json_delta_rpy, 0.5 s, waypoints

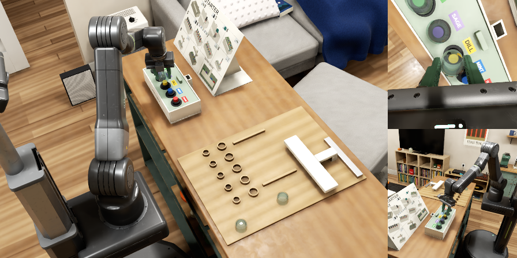R 424 485 131, 6 12 -99, 90 -43 0, 40. Base. Camera 7 -916 1432, 23 62 -75, 90 -43 -8

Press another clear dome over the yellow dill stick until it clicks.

{"arm": {"position": {"x": 1.3, "y": -1.2, "z": 0.2}, "grip": 0.00}, "base": {"forward": 0.2, "left": -0.2, "turn_left": 0.0}}
